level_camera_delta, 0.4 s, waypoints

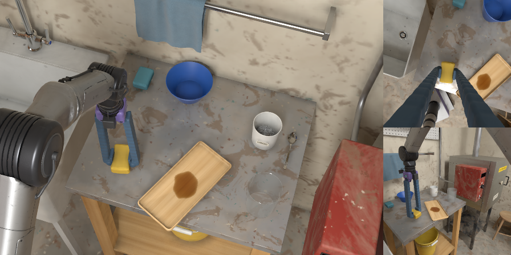R -195 1556 790, 0 100 0, 100 0 -8, 47. Camera 1634, 1 87 50, 100 -1 0

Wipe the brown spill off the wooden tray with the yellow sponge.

R575500503500468499499
